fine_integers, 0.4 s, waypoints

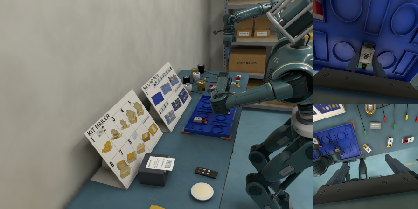R 384 -259 1102, 0 0 -100, 0 -100 0, 110. L 374 -31 827, 0 -1 -100, -1 -100 1, 39. Base. Camera 178 1319 1605, 37 -80 -47, -92 -37 -10
38421,-25941,110155,-31408,3,6,11000,37382,-3083,82683,31316,-142,-60,3901,0,0,0

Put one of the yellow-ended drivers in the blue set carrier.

38416,-25941,110169,-31409,3,3,11000,37444,-3031,84493,31296,-146,-14,3901,-8,5,-1
